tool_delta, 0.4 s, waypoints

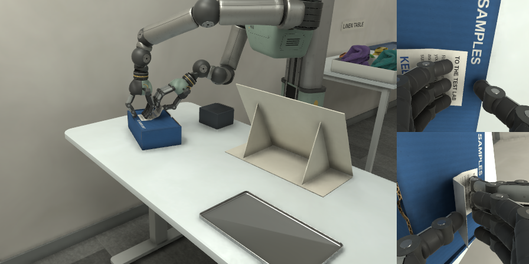R -149 490 1453, -72 63 -29, -58 -78 -24, 10, tips 0 -8 143, 23 20 146, 0 19 146, -23 20 146. L -232 512 1418, -6 100 -3, -92 -7 -38, 24, tips 0 21 145, 23 -20 147, 0 -21 146, -23 -20 147. Base. Camera 1361, 1 38 92, 100 -2 0

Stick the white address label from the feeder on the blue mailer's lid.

R502496503520501500512t500483502i500495500m500495500r500495500 L501499508500500500503t500500500i500496501m500497502r500496502 B500500500
